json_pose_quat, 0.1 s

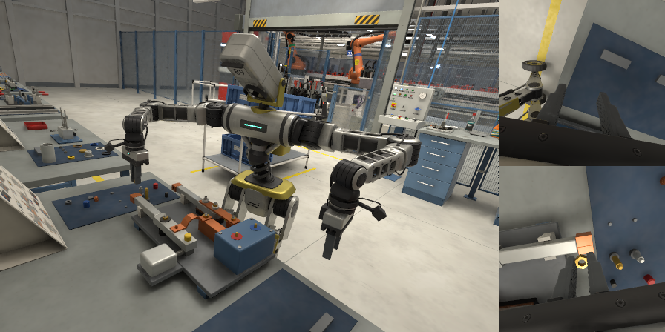R 401 -316 148, 0 0 -100, -20 -98 0, 16. L 389 413 167, 0 0 -100, 100 -9 0, 45. Base. Camera 1031 489 588, -83 -44 -34, -50 86 10
{"right": {"position": [0.401, -0.316, 0.148], "rotation": [0.000, 0.995, -0.098, 0.001], "gripper": 0.016}, "left": {"position": [0.389, 0.413, 0.167], "rotation": [0.001, -0.739, -0.674, 0.002], "gripper": 0.045}, "base": [0.000, 0.000, 0.000]}

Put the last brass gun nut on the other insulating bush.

{"right": {"position": [0.371, -0.259, 0.161], "rotation": [0.000, 0.997, 0.076, -0.003], "gripper": 0.000}, "left": {"rotation": [0.000, -0.739, -0.673, 0.002]}}
